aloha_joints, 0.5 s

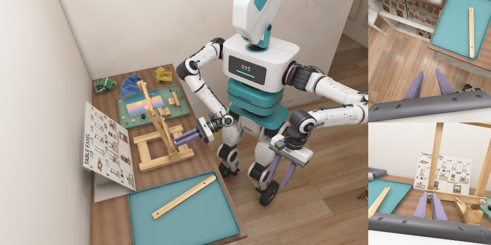R joints 101 -8 -134 101 46 -107 148, 543 -98 123, 85 -48 -23, -49 -87 0, 16. L joints 117 70 -105 103 94 -86 30, 490 381 208, 26 -1 -97, -4 -100 0, 42. Torso joints 382. Base. Camera 1070 554 1042, -48 -54 -69, -69 72 -9
[2.045, 1.220, -1.825, 1.794, 1.637, -1.497, 0.521, 0.33, 1.758, -0.147, -2.340, 1.758, 0.795, -1.863, 2.585, 0.13, 0.382, 0.000, 0.000, 0.000]

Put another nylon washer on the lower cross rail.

[2.046, 1.220, -1.825, 1.794, 1.636, -1.497, 0.521, 0.33, 1.756, -0.137, -2.349, 1.748, 0.784, -1.847, 2.578, 0.09, 0.382, 0.000, 0.000, 0.000]
